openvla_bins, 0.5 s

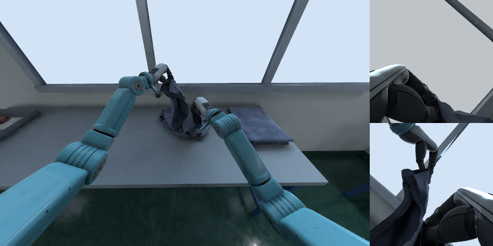R 42 -62 598, -32 13 94, -22 -97 6, 0, tips 14 40 126, 22 50 126, 6 51 127. L -71 -216 613, 39 7 92, -28 96 5, 0, tips 17 -40 125, 22 -53 126, 6 -47 126. Base. Head 0 40. Camera 584, 0 -77 -64

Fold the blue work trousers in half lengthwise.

128 137 135 128 128 128 0 128 128 128 128 128 128 128 128 128 128 137 134 128 128 128 0 128 128 128 128 128 128 128 128 128 128 128 128 128 128
